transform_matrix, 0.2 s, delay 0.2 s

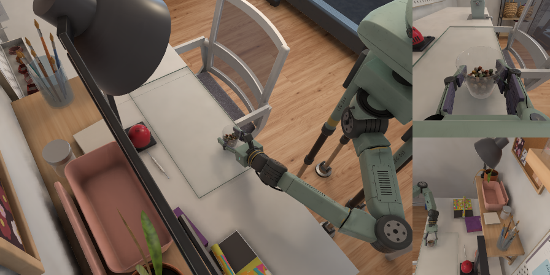R 569 -257 53, 0 -92 -38, -100 0 0, 60. Camera 1037 247 1086, -32 -44 -84, -84 54 3
matrix: -0.002 -1.000 -0.002 0.569 -0.381 0.002 -0.925 -0.257 0.925 -0.001 -0.381 0.053; gripper: 0.060

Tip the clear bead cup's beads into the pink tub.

matrix: -0.003 -1.000 -0.001 0.568 -0.380 0.002 -0.925 -0.257 0.925 -0.002 -0.380 0.095; gripper: 0.048
